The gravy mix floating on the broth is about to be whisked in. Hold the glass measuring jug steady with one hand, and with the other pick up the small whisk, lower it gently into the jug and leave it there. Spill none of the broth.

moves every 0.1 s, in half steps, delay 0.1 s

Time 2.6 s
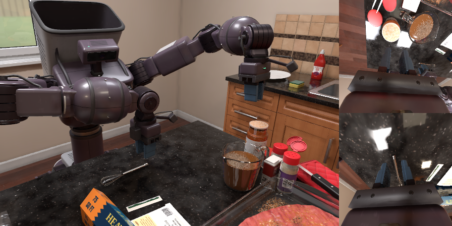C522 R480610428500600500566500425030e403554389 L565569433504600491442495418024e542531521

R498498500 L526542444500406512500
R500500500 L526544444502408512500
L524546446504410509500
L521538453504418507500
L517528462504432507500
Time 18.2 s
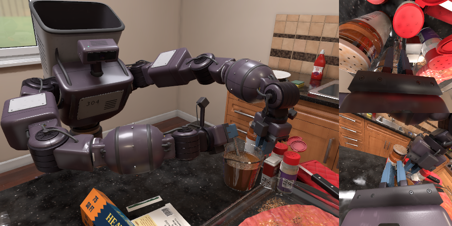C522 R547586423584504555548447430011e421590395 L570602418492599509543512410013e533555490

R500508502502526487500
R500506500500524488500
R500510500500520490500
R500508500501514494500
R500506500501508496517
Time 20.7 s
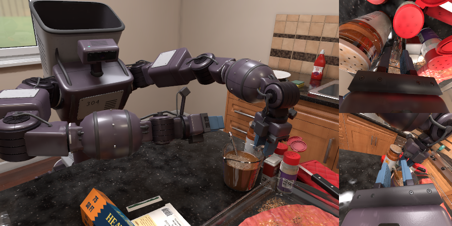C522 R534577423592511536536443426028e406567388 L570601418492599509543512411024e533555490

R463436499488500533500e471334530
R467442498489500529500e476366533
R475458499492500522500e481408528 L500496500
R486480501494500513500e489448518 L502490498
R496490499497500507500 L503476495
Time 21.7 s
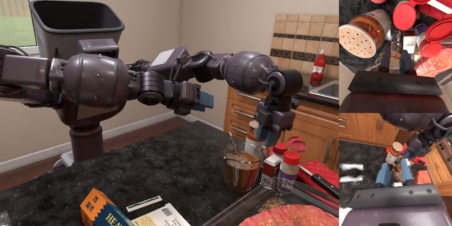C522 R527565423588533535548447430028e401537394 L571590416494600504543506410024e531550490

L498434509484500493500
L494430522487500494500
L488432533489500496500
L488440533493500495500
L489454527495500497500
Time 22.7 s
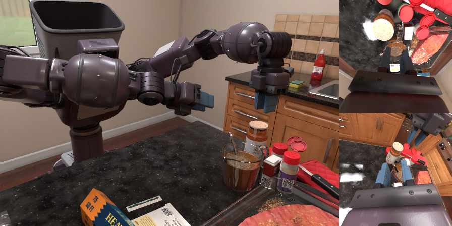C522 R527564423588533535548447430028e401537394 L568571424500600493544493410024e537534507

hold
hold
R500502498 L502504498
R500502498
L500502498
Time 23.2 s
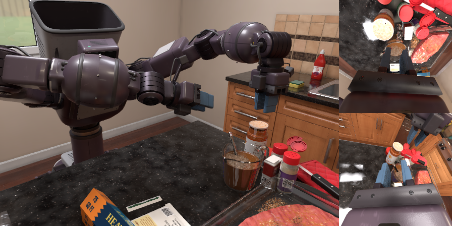C522 R526565423588533535548447430028e401537394 L568571424500600493543493410024e536534507

hold
L500502500
hold
hold
hold
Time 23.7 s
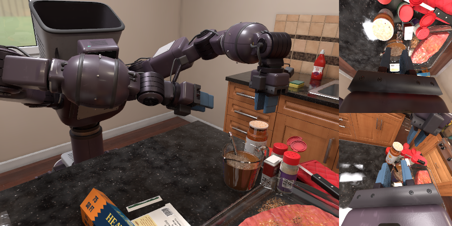C522 R527565423588533535548447430028e401537394 L568571423500600493543493410024e536534507

hold
hold
hold
hold
hold
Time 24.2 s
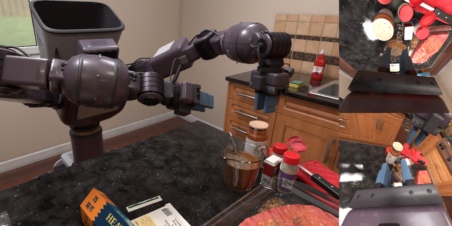C522 R527565423588533535548447430028e401537394 L568571423500600493543493410024e536534507

hold
hold
hold
hold
hold
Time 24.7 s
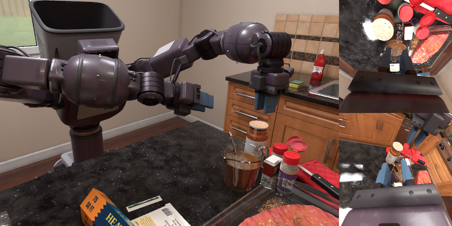C522 R527565423588533535548447430028e401537394 L568571423500600493543493410024e536534507

hold
hold
hold
hold
hold
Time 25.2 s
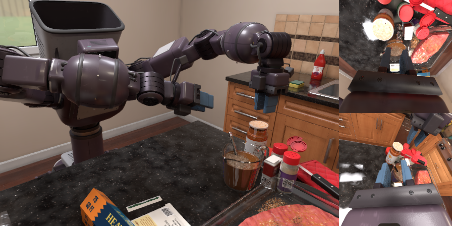C522 R527565423588533535548447430028e401537394 L568571423500600493543493410024e536534507

done
